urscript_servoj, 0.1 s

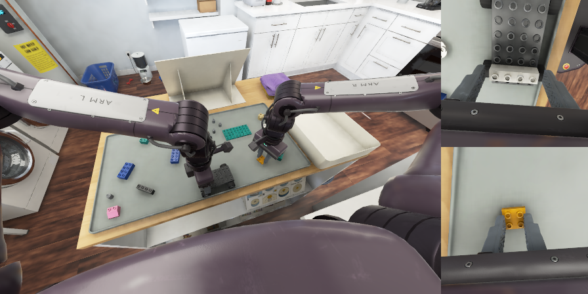R joints 117 57 -128 121 -70 5 33, 401 -254 26, 0 0 -100, 89 46 0, 24. L joints 111 12 -108 117 -68 11 112, 343 -4 57, 0 0 -100, -99 -13 0, 78. Torso joints 689. Base. Head -12 54. Camera 126 -17 540, 57 -12 -81, -21 -98 0
servoj([2.0377, 0.9887, -2.2373, 2.1060, -1.2167, 0.0815, 0.5678]) # right
rq_move(198) # right
servoj([1.9340, 0.2079, -1.8936, 2.0486, -1.1922, 0.1990, 1.9550]) # left
rq_move(73) # left
set_torso([0.689])
set_base([0.000, 0.000, 0.0000])
set_head([-0.2115, 0.9420])

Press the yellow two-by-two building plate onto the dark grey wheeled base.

servoj([2.0376, 0.9884, -2.2365, 2.1068, -1.2165, 0.0807, 0.5695]) # right
rq_move(255) # right
servoj([1.9716, 0.2230, -1.8544, 2.0522, -1.2214, 0.2535, 1.9431]) # left
set_base([0.000, 0.000, 0.0003])
